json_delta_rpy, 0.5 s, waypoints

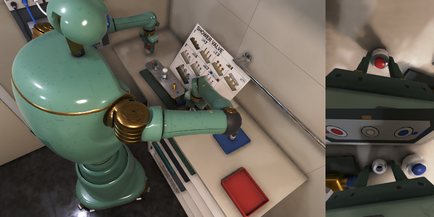R 469 -216 814, 0 0 -100, 0 -100 0, 58. L 599 264 832, 0 0 -100, 0 -100 0, 47. Base. Camera -110 -510 1762, 42 36 -84, 71 -70 6

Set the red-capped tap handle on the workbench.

{"right": {"position": {"x": -0.1, "y": 0.7, "z": 0.9}}, "left": {"position": {"x": 0.4, "y": -0.1, "z": -14.4}, "rotation": {"roll": 0.0, "pitch": -0.1, "yaw": 0.1}, "grip": 0.34}}
